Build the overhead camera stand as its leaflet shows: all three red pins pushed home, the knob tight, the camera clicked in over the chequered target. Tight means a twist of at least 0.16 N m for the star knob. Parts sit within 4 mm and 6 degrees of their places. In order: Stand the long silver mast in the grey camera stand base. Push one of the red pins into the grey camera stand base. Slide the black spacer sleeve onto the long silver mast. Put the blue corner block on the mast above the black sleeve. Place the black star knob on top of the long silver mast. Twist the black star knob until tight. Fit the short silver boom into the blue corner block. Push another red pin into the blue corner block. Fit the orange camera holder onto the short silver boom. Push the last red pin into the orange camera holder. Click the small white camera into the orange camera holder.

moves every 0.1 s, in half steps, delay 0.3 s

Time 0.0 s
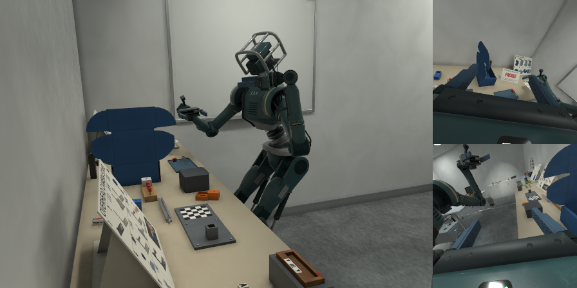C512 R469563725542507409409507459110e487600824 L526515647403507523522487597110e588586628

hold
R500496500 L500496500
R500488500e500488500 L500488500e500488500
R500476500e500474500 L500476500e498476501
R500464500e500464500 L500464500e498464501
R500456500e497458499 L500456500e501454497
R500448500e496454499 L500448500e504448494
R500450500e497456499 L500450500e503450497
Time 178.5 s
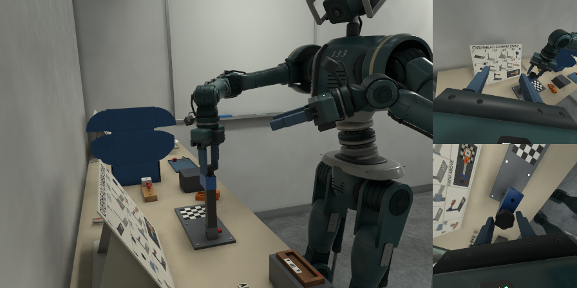C512 R493573500501600500546500589047e511515572 L531528439407531522523500597065e649546425

R500500500500386500500e498490501
R500500500500386500500
R498500501500394500477
R500500500500432500500
R500500500500474500500
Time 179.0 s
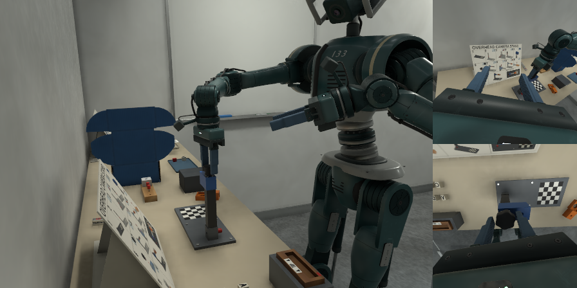C512 R493573500501600500445501583047e511513572 L531528439407531522523500597065e649546425

hold
R500500500500508500500
R500500500500548500500
R500500500500590500500e500500500
R500500500500612500500
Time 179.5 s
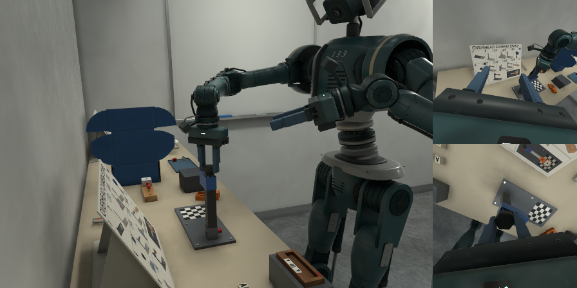C512 R493573500501600500416501554036e511512572 L531528439407531522523500597065e649546425

R500502500500616500500
R500502500500614500500e501502502
R502502499500616500500
R502502499500616500500
R502502499499616498500
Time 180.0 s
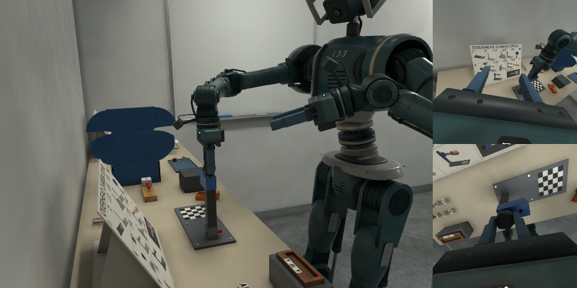C512 R493573500501600500477500597036e511513572 L531528439407531522523500597065e649546425

R500502500499614498500e501502502
R500502500499616498500
R500502500500616500500
R502502499500614500500
R502502499499616498500e501502502
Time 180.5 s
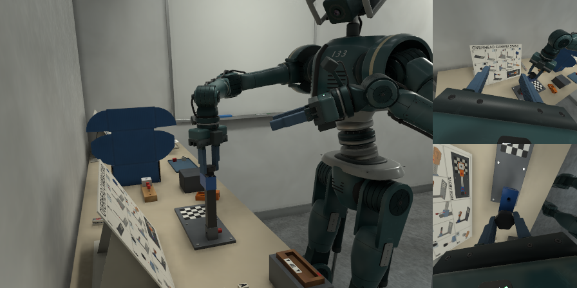C512 R493573500501600500574500567036e511514572 L531528439407531522523500597065e649546425

R500502500499616498500
R500502500499616498500
R502502499499614498500
R502502499499614498500
R502502499497616499500e500506500
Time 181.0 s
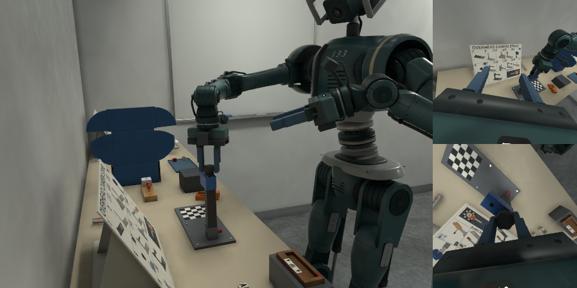C512 R493573500501600500590500457036e512515572 L531528439407531522523500597065e649546425

R502502499497616499500
R502502499497616499500
R501502497497616499500
R501502497497614499500e501510497
R499502498497614499500
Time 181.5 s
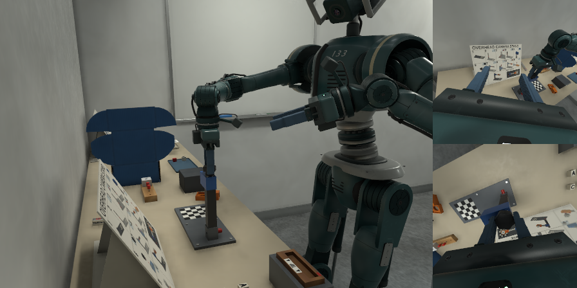C512 R493573500500600500517500401036e512518572 L531528439407531522523500597065e649546425

R499500498497616499500
R499500498498616501500e503510501
R499500498498608501500
R499500498498568501500
hold
